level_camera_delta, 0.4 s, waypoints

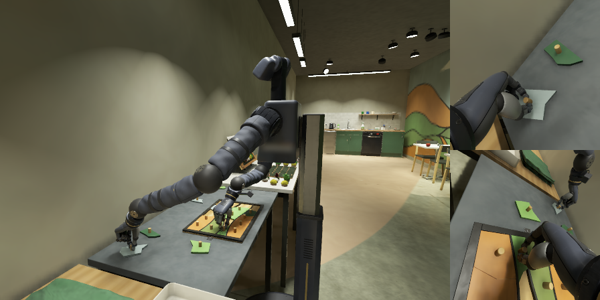R -7 523 1091, -2 100 -2, -73 -3 -69, 4, tips 15 33 124, 16 60 126, 7 44 65, -10 42 57, -22 41 52. L -386 528 934, 0 100 0, 76 0 -65, 3, tips 15 -34 124, 16 -58 126, 6 -44 71, -9 -40 63, -21 -39 57. Base. Camera 1354, 0 14 99, 100 0 0

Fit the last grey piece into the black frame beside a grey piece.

R494470515500500501514t500490500i499510500m500498504r500499504l500499504 L509466511500500500497t501493498i501507498m500500496r500500496l501500498 B500500500
